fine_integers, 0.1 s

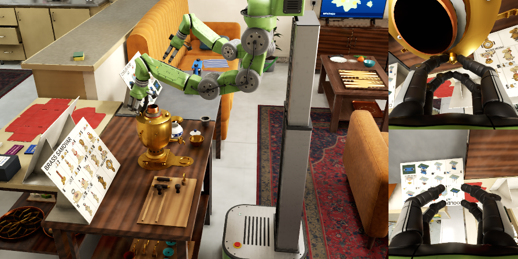R 608 -421 351, 52 -3 -85, 5 100 0, 30, tips 18 -23 147, 18 23 147, -18 23 147, -18 -23 146. L 650 105 272, 25 -9 -96, 34 94 0, 12, tips 19 13 146, 18 -15 147, -18 -6 143, -18 5 143. Base. Camera 107 1730 1111, 14 -86 -49, -99 -15 -2
60760,-42080,35095,628,25931,-177,2962,1836,-2290,14661,1842,2272,14670,-1842,2331,14663,-1842,-2317,14646,65025,10548,27197,4882,28294,-682,1221,1871,1304,14630,1842,-1517,14660,-1842,-624,14339,-1842,540,14325,0,0,0

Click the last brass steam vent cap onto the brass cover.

60861,-42069,35069,624,25937,-193,2950,1835,-2221,14668,1842,2289,14670,-1842,2395,14676,-1842,-2324,14641,65081,10568,27222,4885,28295,-694,1375,1872,1365,14622,1842,-1580,14644,-1842,-693,14328,-1842,614,14316,3,22,2
